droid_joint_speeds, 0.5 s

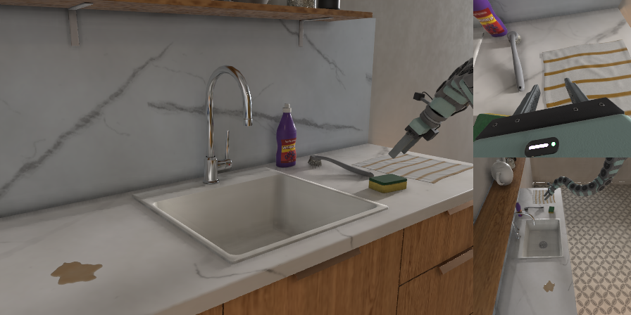R joints 70 4 -28 20 -20 -26 -70, 669 -272 253, 62 2 -78, 10 -99 6, 60. Torso joints 480. Base. Camera -115 950 569, 79 -57 -24, -58 -81 -1

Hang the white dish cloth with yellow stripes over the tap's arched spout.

[0.11, 0.01, 0.01, -0.04, 0.08, 0.02, 0.11, 0.45, 0.000, 0.000, 0.000, 0.000]
